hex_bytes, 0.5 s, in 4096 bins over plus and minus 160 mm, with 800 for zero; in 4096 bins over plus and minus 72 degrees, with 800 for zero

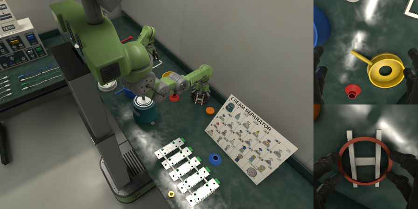R 293 1114 991, 0 100 1, -95 0 30, 77, tips 19 -48 147, 18 45 146, -18 43 146, -18 -45 146. L -69 964 1204, 0 100 0, 59 0 81, 126, tips 18 74 147, 18 -74 147, -18 -74 147, -18 74 147. Base. Camera 1919, -2 77 64, 100 2 0

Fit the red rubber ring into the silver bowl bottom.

8038047FC80080080096F80183B7F48007C77F08007C77EB80083E7F6800800800800800800000800800800800800800800800800800800800800800800
